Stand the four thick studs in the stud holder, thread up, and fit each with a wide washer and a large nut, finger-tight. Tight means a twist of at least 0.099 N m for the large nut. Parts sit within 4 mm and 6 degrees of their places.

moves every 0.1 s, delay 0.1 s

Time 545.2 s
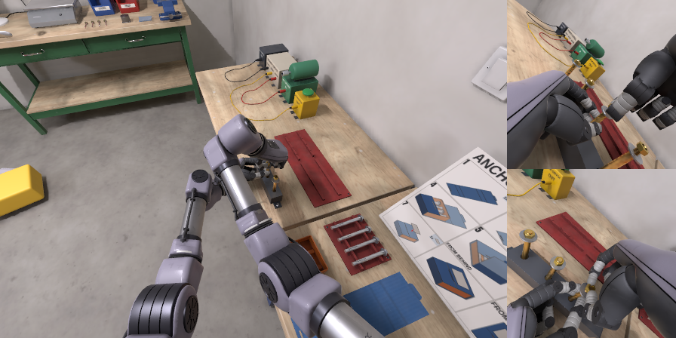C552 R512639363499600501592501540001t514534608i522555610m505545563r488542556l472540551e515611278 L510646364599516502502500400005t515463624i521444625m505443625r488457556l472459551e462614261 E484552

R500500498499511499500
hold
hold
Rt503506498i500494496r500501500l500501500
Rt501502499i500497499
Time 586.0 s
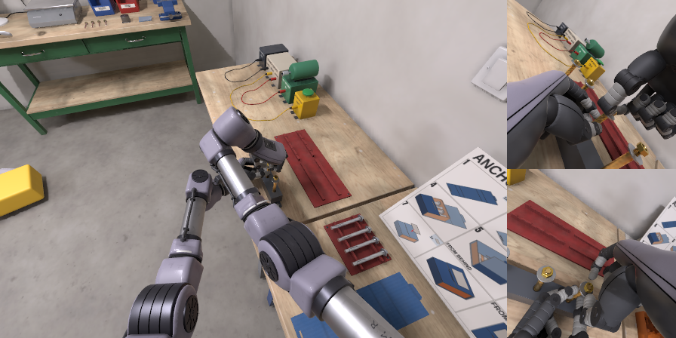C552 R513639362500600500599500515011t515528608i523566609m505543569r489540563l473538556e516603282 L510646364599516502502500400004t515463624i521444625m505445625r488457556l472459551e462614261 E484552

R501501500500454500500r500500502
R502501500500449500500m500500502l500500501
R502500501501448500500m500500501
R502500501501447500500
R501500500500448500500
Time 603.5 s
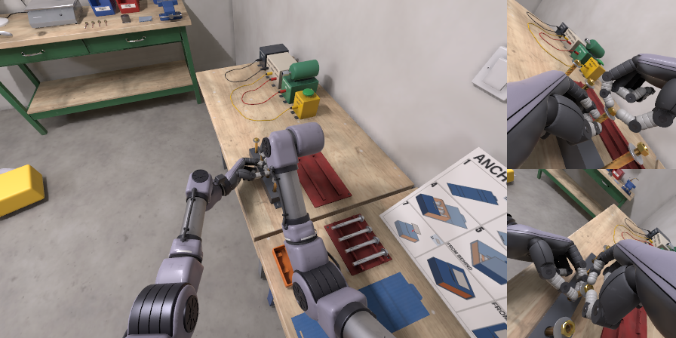C552 R513639364499600500465500594001t515535608i522557610m505543565r488541557l473539553e534629273 L510646364599516502502500400004t515463624i521444625m505444625r488458558l472460553e462614261 E484552

R502503497500550499500t502509496m500501498r500501499l500501499
R501502497500550499500
R501502497499550499500
R501502497499549499500
R500502497499551498500
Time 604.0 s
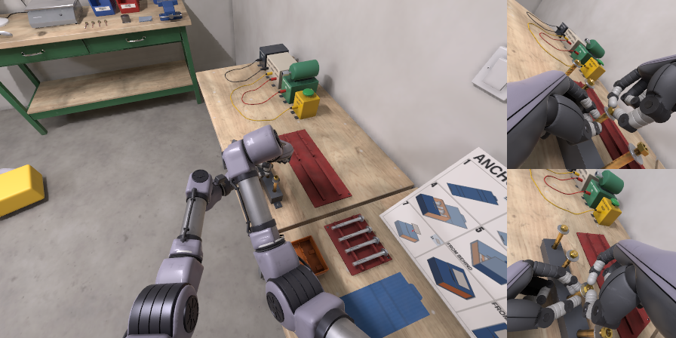C552 R513639363498600500555501583001t515535608i522557610m505544563r488542556l472540551e519624269 L510646364599516502502500400004t515463624i521444625m505444625r488458558l472460553e462614261 E484552

R500502497499551499500
R499502498500550499500
R500502498500539499500
R501502498499519499500
hold
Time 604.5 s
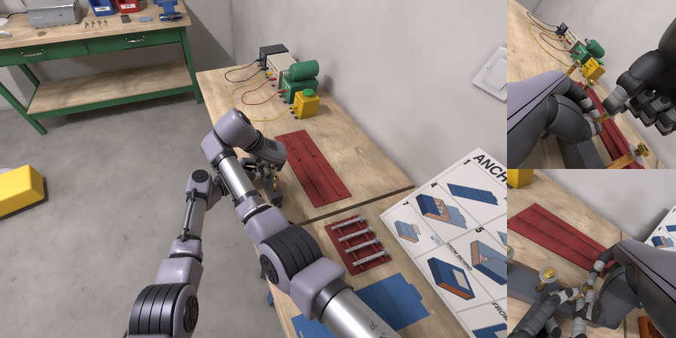C552 R513639363500600501599500516001t515535608i522557610m505544563r488542556l472540551e516605281 L510646364599516502502500400004t515463624i521444625m505445625r488458558l472460553e462614260 E484552

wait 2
Rt501504498i499494496
Rt499500500i500499500
Rt500499500i500501500
hold
Rt500498500i500502500
R501501499i500502500
Rt500494500i500506500m500500501
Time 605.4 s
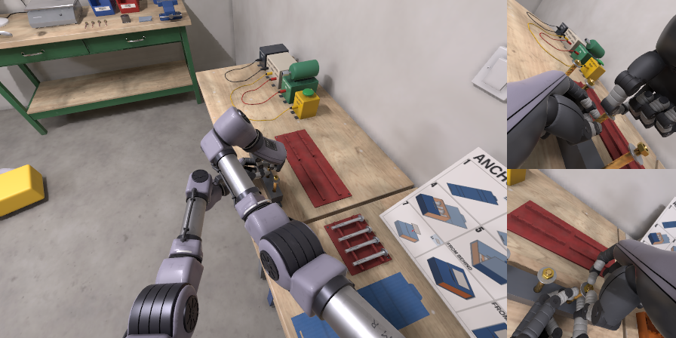C552 R513639362500600500599500515003t515533607i522558610m505544563r488542556l472540551e516602283 L510646364599516502502500400004t515463624i521444625m505444625r488458558l472460553e462614261 E484552

Ri501507500m500499505r500499505l500499504
Rt500497501i500505500m500500506l501498505
Rm500500506r500499505l501498506
R501500500500489500500m500500506r500499505l500499504
R501500500500469500500i500499499m500499505r500499505l500500503
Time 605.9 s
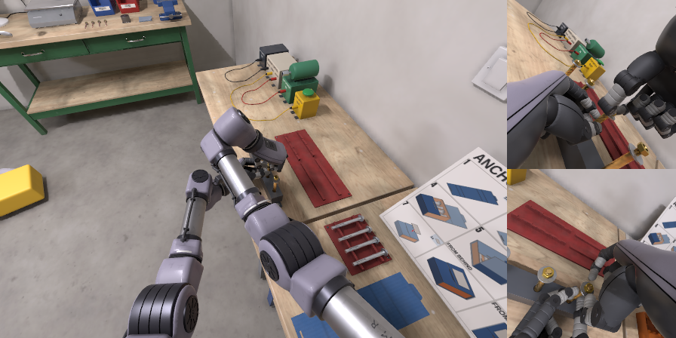C552 R513639362500600500599500515011t515528608i522565610m505544568r489541561l473538556e516603283 L510646364599516502502500400004t515463624i521444625m505444625r488458558l472460553e462614261 E484552

R502501499500455500500
R502501500500451500500m500500502l500500501
R502500501501450500500 Li500505498m500508496
R502500501501451500500
R502501501500450500500
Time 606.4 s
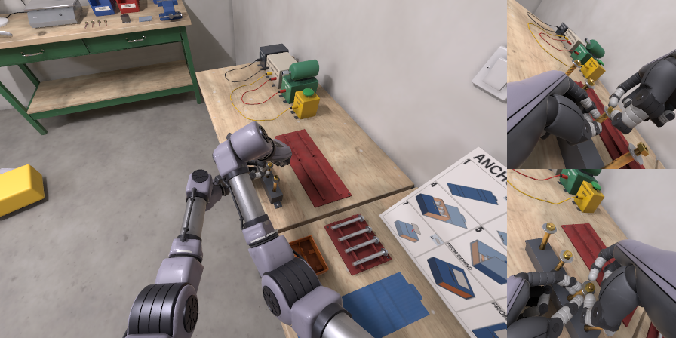C552 R513639363499600500560501580010t515528608i522564609m505543574r489540566l473538559e518622271 L510646364599516502502500400004t515463624i521444625m505444625r488458558l472460553e462614261 E484552

R502500501500450500500 Lt501492498i500503499m500506498
R502500501500449500500 Lt500495499i500502500m500504499r500501501l500501501
R502501501500450500500
R502500502500451500500
R501500502500451501500 Lt501494498r500500502l500500502
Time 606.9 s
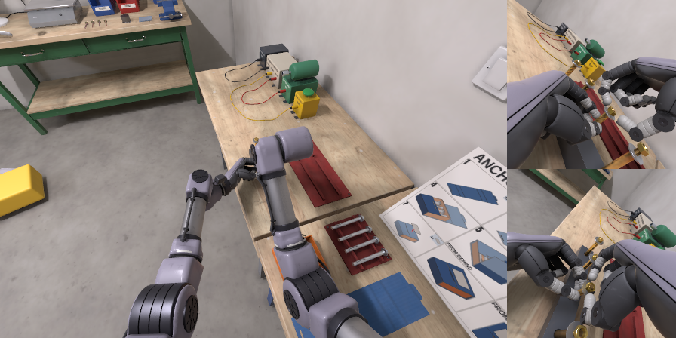C552 R513639363501600500470500595010t515528608i522564609m505543574r489540566l473538559e530630271 L510646364599516502502500400004t515463624i521443625m505444625r488459559l473461553e462614261 E484552

R500500501499449501500
R500500501499450501500
R500499501499450501500
R500499501499450500500
R500499500499461500500
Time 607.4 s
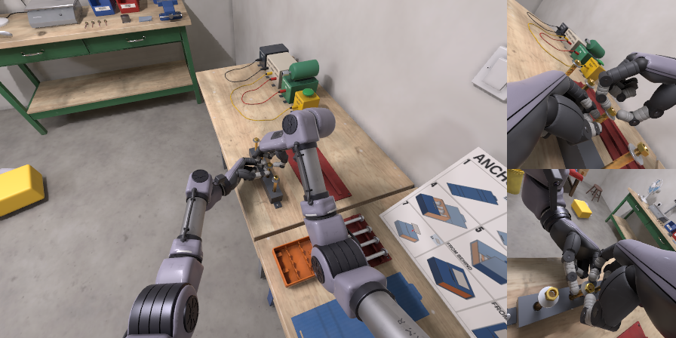C552 R512639364500600501405500532010t515528608i522564609m505544574r489540566l473538559e544620285 L510646364599516502502500400004t515463624i521443625m505444625r488459561l473461555e462614261 E484552

R501499499499482501500
hold
hold
hold
hold
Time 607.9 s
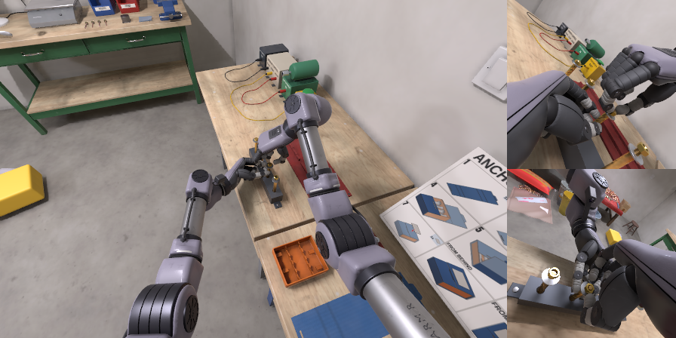C552 R512639364500600500400500496010t515528608i522564609m505543574r489540566l473538559e545610291 L510646364599516502502500400004t515463624i521443625m505444625r488459561l473461555e462614261 E484552

hold
R502501500
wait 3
Rt501503500i500497500
Rt501505500i500495500
hold
Rt500503500i500495500
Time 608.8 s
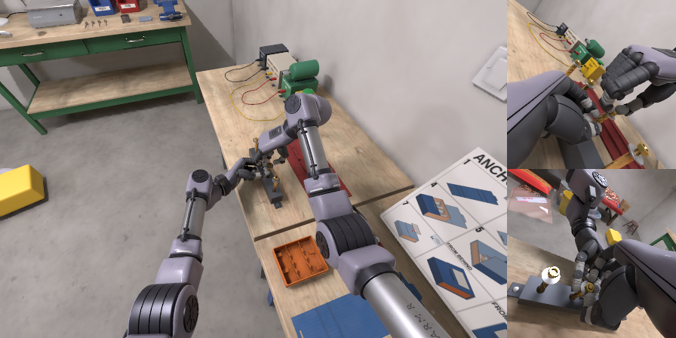C552 R512639364500600500400500497007t515531608i522561609m505543574r489540566l473538559e545610291 L510646364599516502502500400004t515463624i521443625m505444625r488459561l473461555e462614261 E484552

Rt500502500i500495500
Rt500502500i500501500
Rt500503500i500501500
Rt500501499i500497498
Rt500504497i499491496m500500497r500500498l500500498
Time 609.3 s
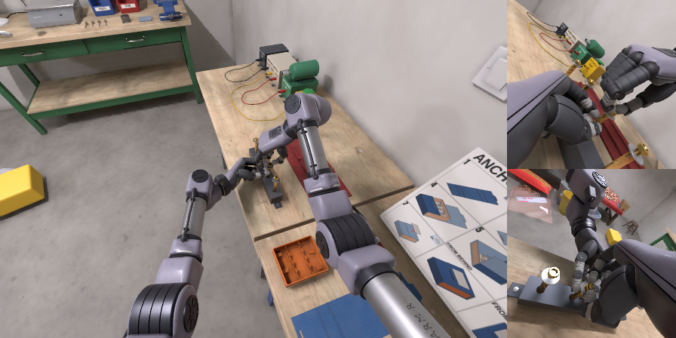C552 R512639364500600500400500497002t516535609i522559610m505543574r489540566l473538559e545610291 L510646364599516502502500400004t515463624i521443625m505444625r488459561l473461555e462614261 E484552

Rt500505497i499490496r500500497
R502501499500512499500t501505497i499492496m500500497l500500497
R503501499500532499500t501507497i499491495m500500497r500500497
R504501498500545500500t502508496m500500497r500500497l500500498
R504502498500548500500t502509496i499490494m500500497l500500498
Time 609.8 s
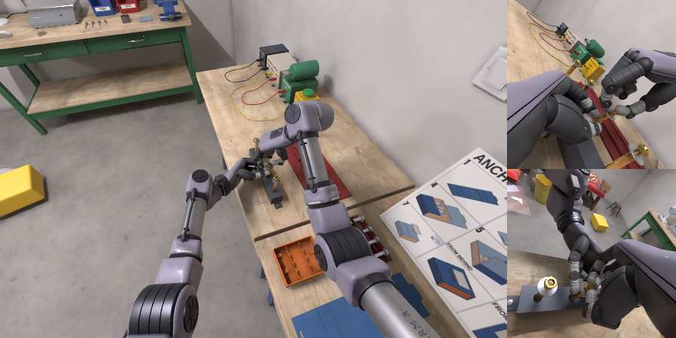C552 R512639364500600500404500528001t515534608i522557610m505544570r489540562l473538556e545617287 L510646363599516502502500400004t515463624i521443625m505444625r488459561l473461555e462614260 E484552

R503502498500549500500m500500497r500500497l500500498
R503502497500550500500m500500497l500501498
R502502496500551500500m500500497r500501497l500501498
R502501496500550499500
R502501496500551499500i499489493m500501498r500501498l500501498
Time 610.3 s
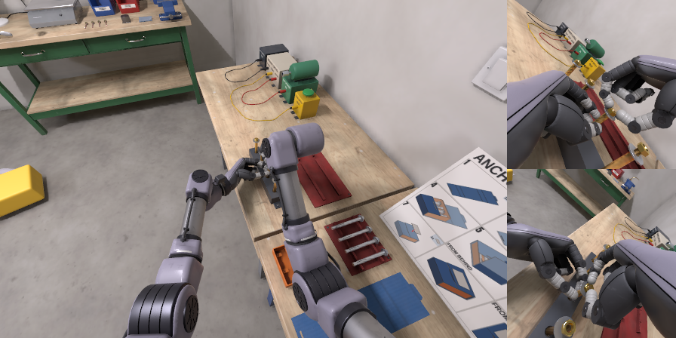C552 R513639364499600500465500594001t515535607i522557610m505544565r488541558l473539553e534629273 L510646364599516502502500400005t515463624i521444625m505444625r488459561l473461555e462614261 E484552

R501501496500551499500
R500501496500551499500
R500501496500549499500m500501499r500502499l500501499
R499501496500550499500
R499501497500551499500
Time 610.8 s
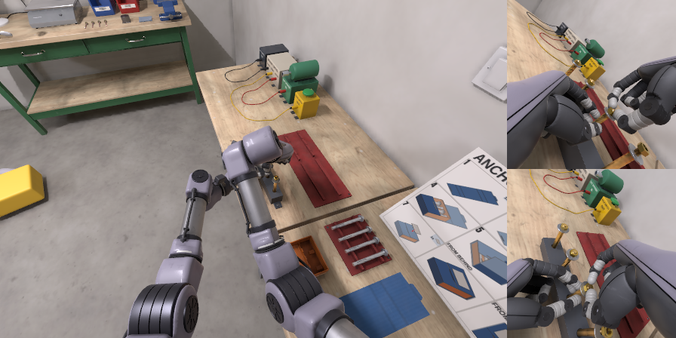C552 R513639363499600500556501583001t516535607i522558610m505545563r488542556l472540551e519625269 L510646364599516502502500400005t515463624i521444625m505444625r488459561l473461555e462614260 E484552

R498501497500549499500
R498501498499551500500
R499501498499539500500
R500501498500519499500
R500501498500505499500
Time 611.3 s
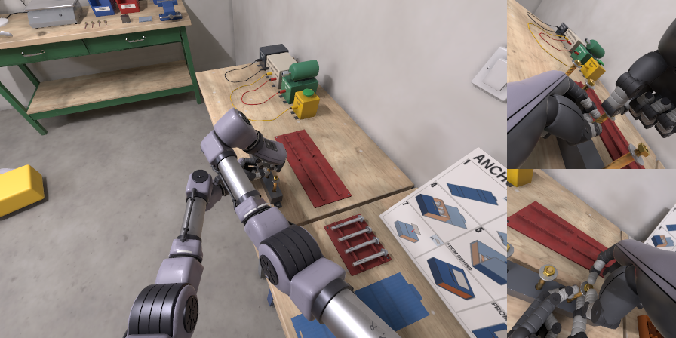C552 R513639362500600501599500516001t516535607i522558610m505545563r488543556l472540551e516605281 L510646364599516502502500400005t515464624i521444625m505445625r488459561l473461555e462614260 E484552

Rt501507498
hold
Rt501504499i500494497
Rt500500499i500500501
Rt500499500i500501500 Lt502492498i500503499m500505498
Ri500501500
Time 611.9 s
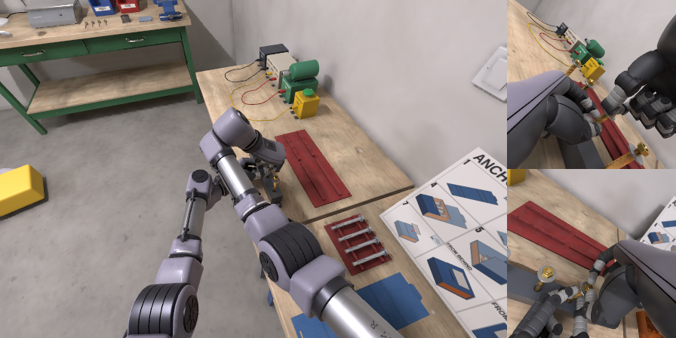C552 R513639362500600501599500514001t516535607i522558610m505545563r488543556l472540551e516603282 L510646364599516502502500400005t515464624i521444625m505444625r488459561l473461555e462614261 E484552

Rt500498500i500501499
Rt500498500i500501500
Rt500495500i501505500m500500501
Rt500496501i501506500m500499505r500498505l500499504
Rm500500506r500499505l501497505
Rt500498501i500501500m500500506r500499505l501498506
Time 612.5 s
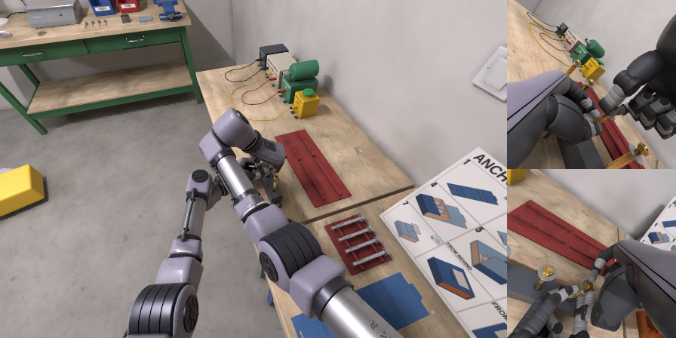C552 R512639362500600500599500515008t516531607i522563610m505545564r488543556l472540552e516603282 L510646364599516502502500400004t515463624i521443625m505444625r488459561l473461555e462614261 E484552

R502500500500488500500m500500505r500499505l500499504
R502500501500468500500m500499504r500499505l500500503
R502501500500456500500m500499504r500499504l500500502
R503500500500452500500
R504500501500450500500l500500501
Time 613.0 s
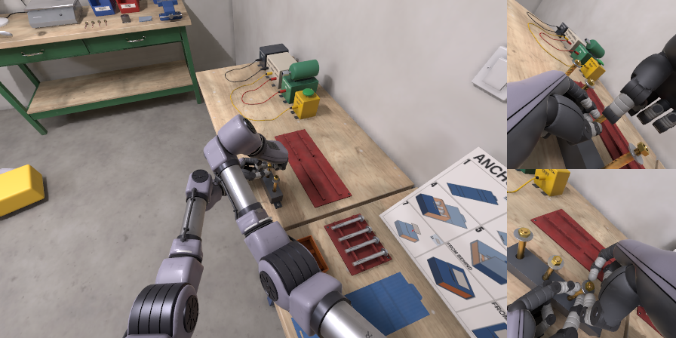C552 R512639362499600500585501552011t516529608i522564610m505544573r489541565l473538558e516615275 L510646364599516502502500400004t515463624i521443625m505444625r488459561l473461555e462614261 E484552

R503500501500451499500
R502500501501451499500
R502500501501451500500
R502500502500450500500
R501500502500449500500
